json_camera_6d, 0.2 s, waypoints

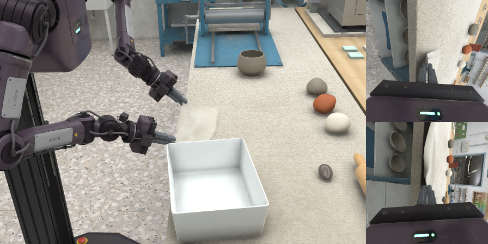R -38 57 1345, 89 19 42, 35 -88 -34, 2. L 1 -75 1563, 76 59 27, 64 -65 -40, 3. Camera 721, -5 -88 -48
{"right": {"position": [-0.038, 0.057, 1.345], "rotation": [-0.307, -0.445, 0.841, 0.348, -0.875, -0.336], "gripper": 0.002}, "left": {"position": [0.001, -0.075, 1.563], "rotation": [0.063, -0.479, 0.876, 0.644, -0.651, -0.402], "gripper": 0.003}}

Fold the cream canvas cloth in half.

{"right": {"position": [-0.022, 0.027, 1.328], "rotation": [-0.244, -0.455, 0.857, 0.513, -0.810, -0.284], "gripper": 0.000}, "left": {"position": [0.009, -0.103, 1.550], "rotation": [0.071, -0.477, 0.876, 0.708, -0.595, -0.381], "gripper": 0.006}}
